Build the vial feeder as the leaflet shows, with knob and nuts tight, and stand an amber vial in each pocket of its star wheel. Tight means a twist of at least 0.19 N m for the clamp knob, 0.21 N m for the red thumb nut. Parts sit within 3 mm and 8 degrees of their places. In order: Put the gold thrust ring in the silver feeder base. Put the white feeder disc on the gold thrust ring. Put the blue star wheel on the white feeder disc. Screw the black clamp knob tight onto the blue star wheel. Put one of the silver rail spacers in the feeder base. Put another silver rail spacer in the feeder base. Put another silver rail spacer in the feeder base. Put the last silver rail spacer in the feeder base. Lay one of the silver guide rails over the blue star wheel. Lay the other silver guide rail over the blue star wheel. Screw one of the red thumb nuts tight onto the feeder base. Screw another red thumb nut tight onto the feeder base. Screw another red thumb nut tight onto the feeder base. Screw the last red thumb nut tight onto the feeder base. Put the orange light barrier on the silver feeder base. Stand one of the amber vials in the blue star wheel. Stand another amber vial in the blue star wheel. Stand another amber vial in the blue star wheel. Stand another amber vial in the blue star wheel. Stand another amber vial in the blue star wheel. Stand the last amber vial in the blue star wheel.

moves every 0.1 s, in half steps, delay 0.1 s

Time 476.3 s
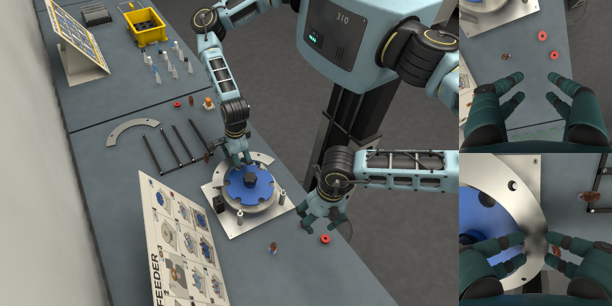C549 R500706418499600500453499588025t519479609i519520609m481520608r481479609e480623487 L550682348500600499599500516036t518526631i519474631m481474631r481526631e620598330

R501502502
R502504504
R502506504
R502506504
R499506503
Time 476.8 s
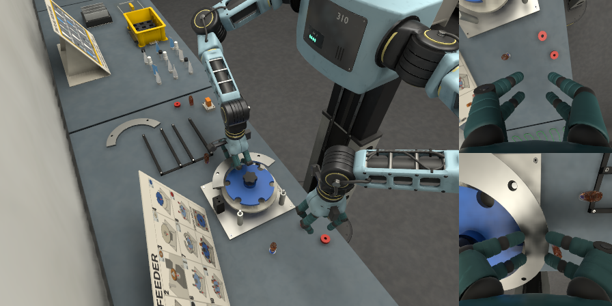C549 R500707418499600500453499589025t519479609i519520609m481520608r481479609e481624487 L550682348500600499599500516036t518526631i519474631m481474631r481526631e620598330

R499504503
R498504501
R499504503
R499504503
hold
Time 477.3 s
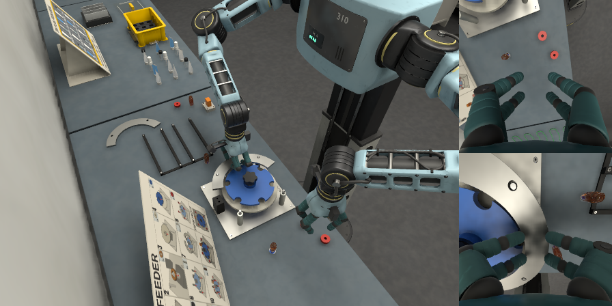C549 R500708418499600500453499588025t519479609i519520609m481520608r481479609e481624487 L550682348500600499599500516036t518526631i519474631m481474631r481526631e620598330

R501502502
R501504502
R501504502
R501504502
R502504504
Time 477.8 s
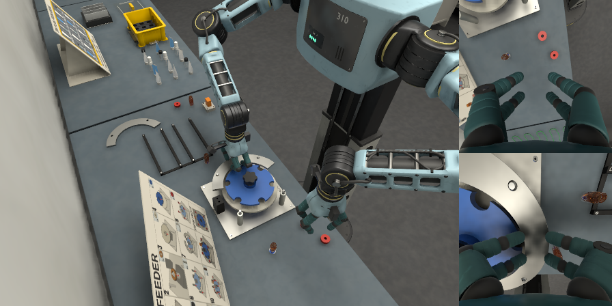C549 R500709418499600500453499588025t519479609i519520609m481520608r481479609e481625487 L550682348500600499599500516036t518526631i519474631m481474631r481526631e620598330

R502504504
R501504502
R501502502
hold
R502498504
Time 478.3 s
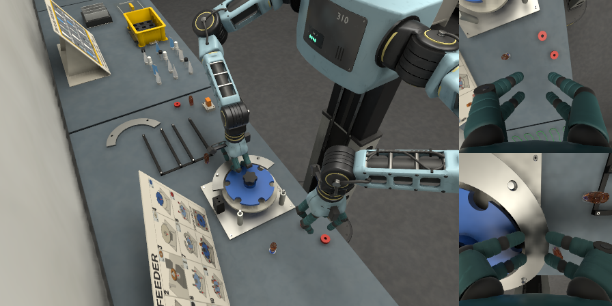C549 R500710418499600500453499588025t519479609i519520609m481521609r481479609e481625487 L550682348500600499599500516036t518526631i519474631m481474631r481526631e620598330

hold
hold
hold
hold
hold
Rt500503499i500495498m500496498r500505497
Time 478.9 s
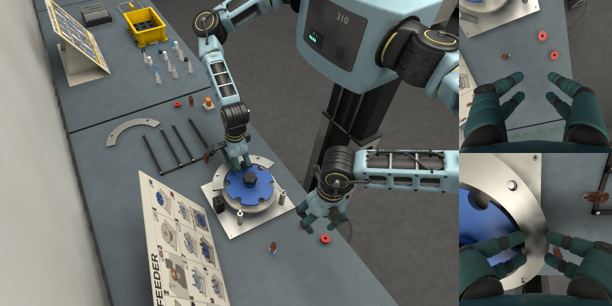C549 R500710418499600500453499588025t519479609i519520609m481520609r481479609e481625487 L550682348500600499599500516036t518526631i519474631m481474631r481526631e620598330

R499498503t500501500i500499500m500499500r500501500
Rt500498500i500502500m500502500r500498500
Rt500496500i500504500m500504500r500496500
Rt500494502i500507502m500506502r500494502
Rt500495503i500506503m500506503r500494503
Rt500495504r500495504
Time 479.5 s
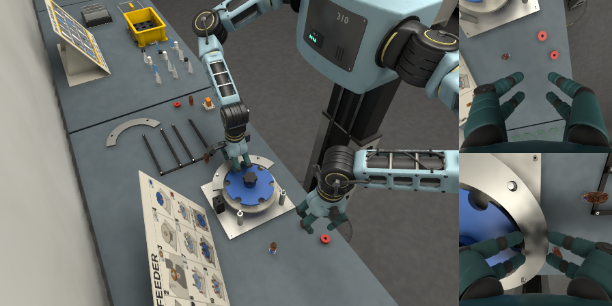C549 R500710418499600500453499588031t519476609i519523609m481524609r481477609e481625487 L550682348500600499599500516036t518526631i519474631m481474631r481526631e620598330

Rt500495503r500495503
Rt500495503m500501501r500495503
Rr500495503
R504502498t500495503r500495503
R504500498r500494502
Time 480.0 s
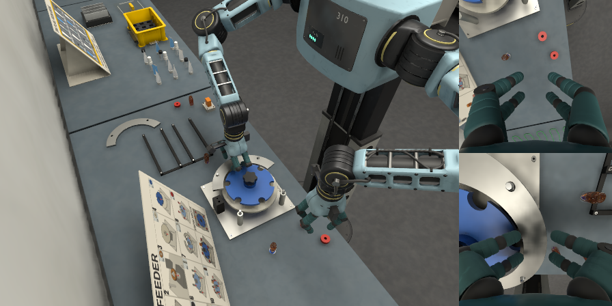C549 R500709419499600500454500589037t519474611i519527612m481528612r481474611e481625487 L550682348500600499599500516036t518526631i519474631m481474631r481526631e619598330

R504498498r500494502
R503496496t500494502r500494502
R504492498t500494502r500495502
R502482499
R504470503r500497500
R504456503t500499500r500501499
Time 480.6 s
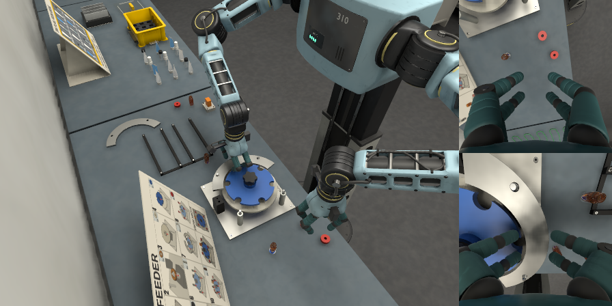C549 R500708418499600500453499588041t519470614i519527612m481528612r481470614e481624487 L550682348500600499599500516036t518526631i519474631m481474631r481526631e620598330

R504448503t500501498r500502498
R503446501t500502498
R500454500
R500470500
hold
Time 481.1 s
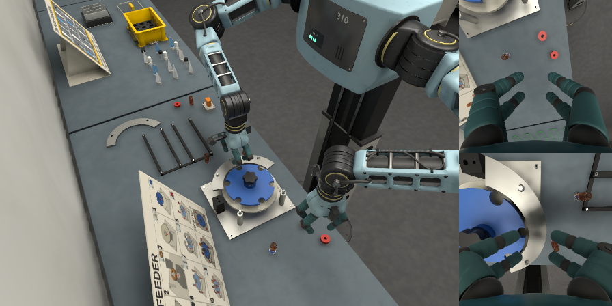C549 R500699418499600500453499588039t519472612i519527612m481528612r481472612e479621488 L550682348500600499599500516036t518526631i519474631m481474631r481526631e620598330

hold
hold
hold
R496496509500506500500i500501501m500501501r500499501
R489494519500512500500
R481488530500520500500
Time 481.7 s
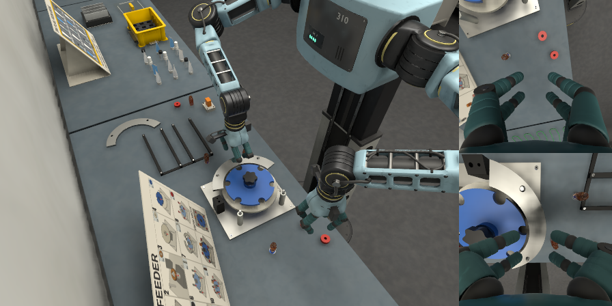C549 R500697418499600500454499589039t519472612i519527612m481528612r481472612e479620488 L550682348500600499599500516036t518526631i519474631m481474631r481526631e620598330

R477484539500528500500
R470480547500536500500
R464478552500542500500
R461478556500544500500
R460478558500546500500
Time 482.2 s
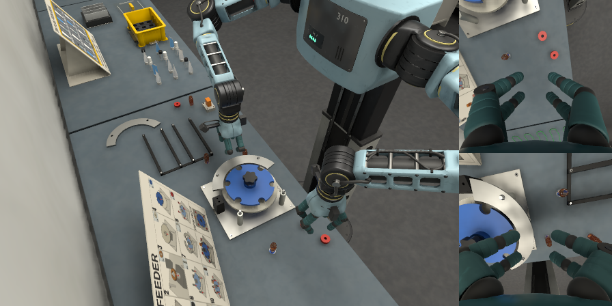C549 R495694425499600500472499596040t519472612i519528613m481529613r481471613e477618497 L550682348500600499599500516036t518526631i519474631m481474631r481526631e620598330

R458476559500548500500
R458476559500548500500
R460482558500548500500
R462488557502546499500
R464494554502546499500
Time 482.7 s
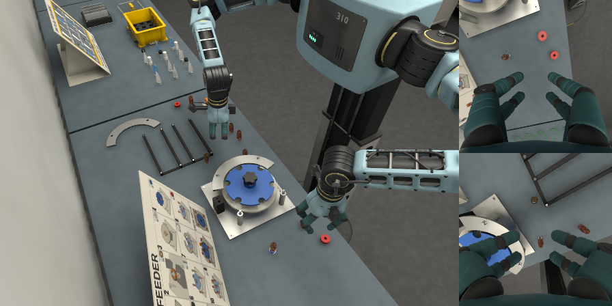C549 R488690434499600500500500600040t519472612i519528613m481529613r481471613e477615510 L550682348500600499599500516036t518526631i519474631m481474631r481526631e620598330

R466496553502546499500
R467498550501548502500
R469500549501548502500
R468502552501548502500
R469502554500548500500
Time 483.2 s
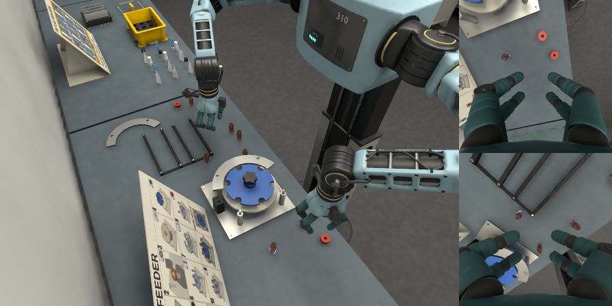C549 R480689445499600501535500594040t519472612i519528613m481529613r481471613e479614520 L550682348500600499599500516036t518526631i519474631m481474631r481526631e620598330

R467500555500548500500
R467496555500546500500
R464494554500546500500
R464496554500546500500
R467498555500548500500
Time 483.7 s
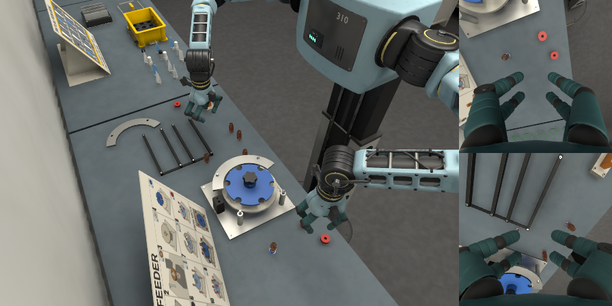C549 R473689455500600501563500578040t519472612i519528613m481529613r481471613e482612529 L550682348500600499599500516036t518526631i519474631m481474631r481526631e620598330

R467500555500548500500
R467502555500548500500
R466502553501548502500
R468500552503546501500
R469500549502546499500
